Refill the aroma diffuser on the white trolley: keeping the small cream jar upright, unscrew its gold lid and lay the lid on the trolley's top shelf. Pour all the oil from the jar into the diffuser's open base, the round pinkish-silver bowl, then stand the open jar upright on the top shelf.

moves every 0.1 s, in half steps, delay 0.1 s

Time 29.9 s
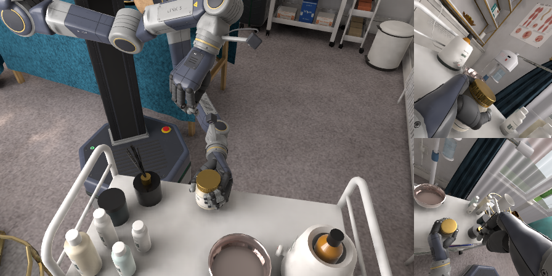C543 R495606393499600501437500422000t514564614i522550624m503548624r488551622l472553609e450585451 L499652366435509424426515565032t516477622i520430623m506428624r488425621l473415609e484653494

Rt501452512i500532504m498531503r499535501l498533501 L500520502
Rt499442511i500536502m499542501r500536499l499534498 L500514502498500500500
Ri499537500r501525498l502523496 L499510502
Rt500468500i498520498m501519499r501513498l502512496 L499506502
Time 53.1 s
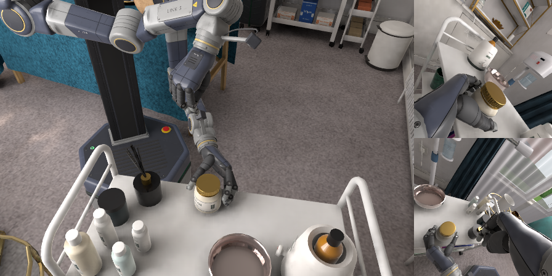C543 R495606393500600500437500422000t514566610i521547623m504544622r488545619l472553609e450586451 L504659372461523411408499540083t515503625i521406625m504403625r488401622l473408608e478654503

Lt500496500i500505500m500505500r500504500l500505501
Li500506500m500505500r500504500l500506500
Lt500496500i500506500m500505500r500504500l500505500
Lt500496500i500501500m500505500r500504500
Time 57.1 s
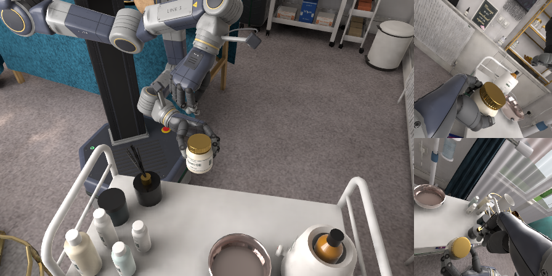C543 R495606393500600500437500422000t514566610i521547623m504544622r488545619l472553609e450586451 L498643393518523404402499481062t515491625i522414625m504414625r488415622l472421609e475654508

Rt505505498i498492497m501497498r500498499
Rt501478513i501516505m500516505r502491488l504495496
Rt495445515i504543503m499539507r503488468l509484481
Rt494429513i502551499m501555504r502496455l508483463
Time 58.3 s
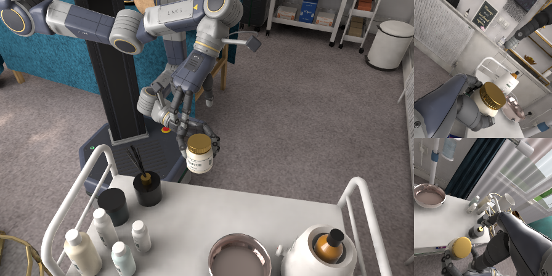C543 R496610393500600500437500422084t515496625i523594627m507597626r490540566l479540559e450588451 L498643393520524405402500480062t515491624i522414625m504414625r488415622l473420609e475654508

R507570502t500503500i500502499r500501500l500499500 L498496500501500498500
R507574502t500501499i500499499m500496500
R504566501m500498500r500500501
R502552500t500507500i500497500m500494499 L499498502
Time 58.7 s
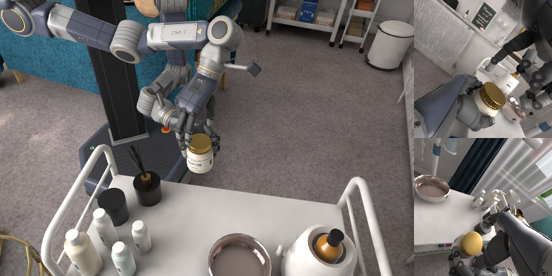C543 R497626393500600500437500422078t515501625i523593626m506595626r490541566l479539559e448595452 L498643393520525405402501480062t515491624i522414625m504414625r488415622l473420609e476654508

R500538500t500499500i501500500m500499500
R499524502t500499500
R498512500i500501500
R496504501
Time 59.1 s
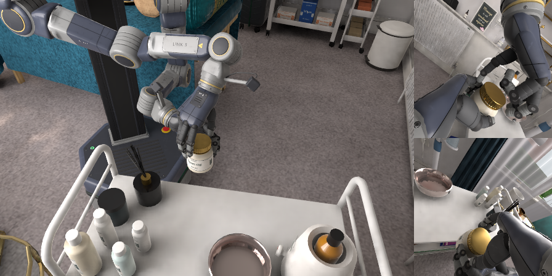C543 R498632393500600500437500422077t515502625i524593626m506593626r490540566l479539560e448598452 L498643393520525405402501480062t515491624i522414625m504414625r488415622l473420609e475654508

Rt500498500
R499500502 L498496500
R499500502
Rt500503500i500496500m500495500
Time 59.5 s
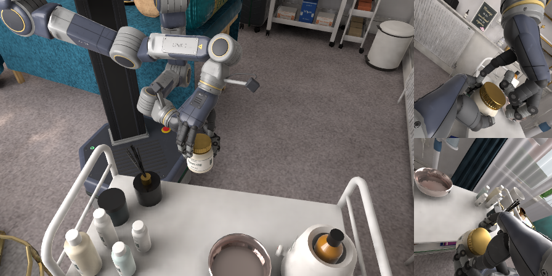C543 R498632393500600500437500422077t515501625i524593626m506594626r490540566l479539560e448598452 L498643393520524405402501480062t515491624i522414625m504414625r488415622l473420609e475654508

hold
Rt500503500
R498500500500500500500t500503500i500496500m500495500
Rt500503500i500496500m500495500
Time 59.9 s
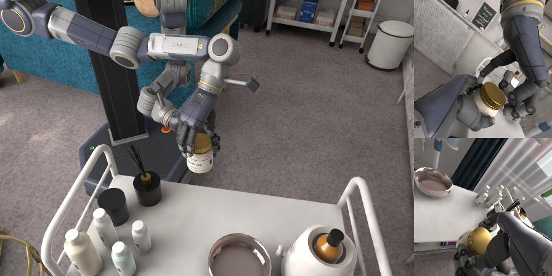C543 R498632393500600500437500422070t515504625i523590626m506589626r490540566l479539560e448598452 L498643393520524405402501480062t515491624i522414625m504414625r488415622l473420609e475654508

Rt500503500m500495500
Rt500503500i500496500m500495500
Rt500503500i500496500m500495500
Rt500504500i500496500m500495500
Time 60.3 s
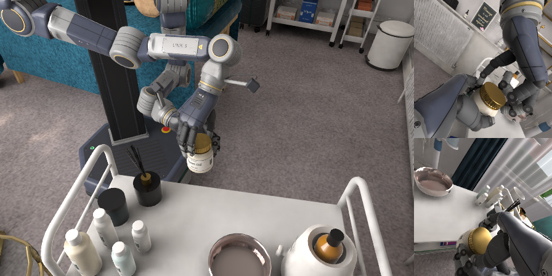C543 R498632393500600500437500422060t515508625i523584626m506582626r490540566l479539560e448598452 L498643393520524405402501480062t515491624i522414625m504414625r488415622l473420609e475654508

Ri500496500m500500499
R497498503t500504500i500495500
Rt500499500i500499500
Rt500515499i500493499m500491499r500500499
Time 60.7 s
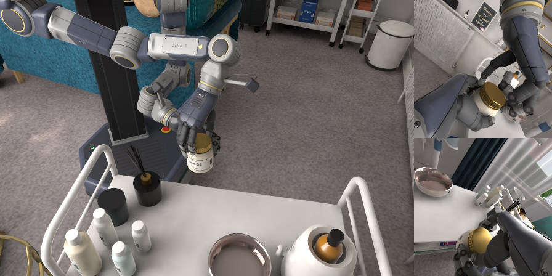C543 R498632393500600500437500422057t516510625i524582626m506583625r490540566l479539560e448598452 L498643393520524405402501480062t515491624i522414625m504414625r488415622l473420609e475654508

Rt502537492i498482497m500480496r500500497l501501498
Rt505555479i498471493m499472491
Rt505556477i497471493m499472490r500500497l501500497
Rt505557476i497468492m499469489r500500497l501500497
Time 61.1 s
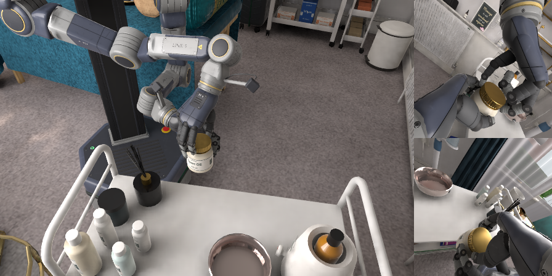C543 R498633393500600500437500422052t516513625i524580625m506580625r490540563l479539558e448598452 L498643393520524405402501480062t515491624i522414625m504414625r488415622l473420609e475654508

Rt505556476
Ri497468491r500500497l500500498
Rt505556475r500500497l500500498
hold
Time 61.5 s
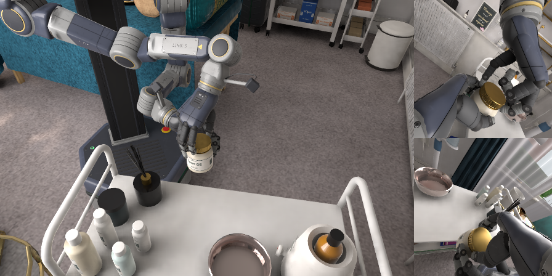C543 R498632393500600500437500422052t516513625i524580625m506580625r490540560l479539554e448598452 L498643393520524405402501480062t515491624i522415625m504414625r488415622l473420609e475654508

Rr500501497l500501498e503496505
R498498500500494500500 Lt505443479i497535492r501509499l499501500
R498496500500486500500
R496496501500482500500r500501499l500501499
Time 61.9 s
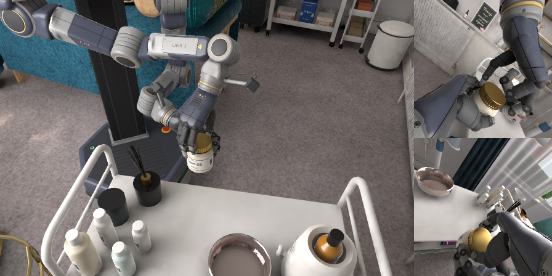C543 R498632393500600501441500419052t518513625i524580625m505579625r490541557l479540552e448600454 L498643393520524405402501480062t516491625i520414625m504414625r488415622l473421609e476655508

R496498501500478500500 Lr501509499l500499500
R498498500500476500500
R498496500500478498500t499557475r499501499l500501499 L498498500500502500500
R498496500500478498500
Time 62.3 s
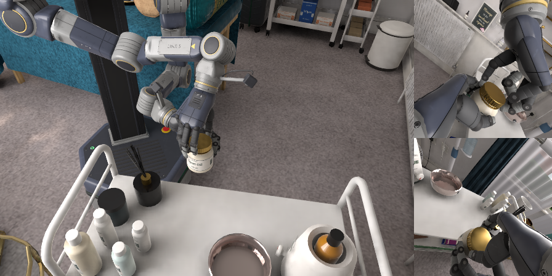C543 R497632393500600501455500411051t524513625i522580625m505577625r490542556l478541551e446605457 L498643393521525405402502479062t517491625i519414625m503414625r488416621l473420609e476655507

R498498500500480500500t494557475m501472490 Lt502443480i500534493r501509500l500501500
R500498500500482500500
R500498500500484498500t490557475m501474490r500501500
Lt501443479l500499500
